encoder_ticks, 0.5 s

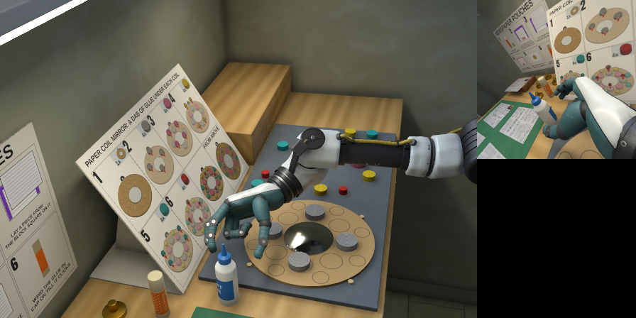R joints 16 19 79 79 -49 2, 565 -191 78, 16 87 -46, 99 -14 9, 66, tips 15 6 124, 23 88 125, 6 87 125, -10 41 66, -22 39 59. Torso joints 405. Base. Camera 465 486 684, 10 -84 -53, -99 -8 -7
2228,2268,2944,2952,1490,2073,66,15,6,124,23,88,125,6,87,125,-10,41,66,-22,39,59,405,0,0,2048

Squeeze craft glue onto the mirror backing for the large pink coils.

2224,2206,2907,2959,1555,2120,67,14,6,125,23,88,125,6,88,126,-10,41,66,-21,39,59,405,0,0,2048
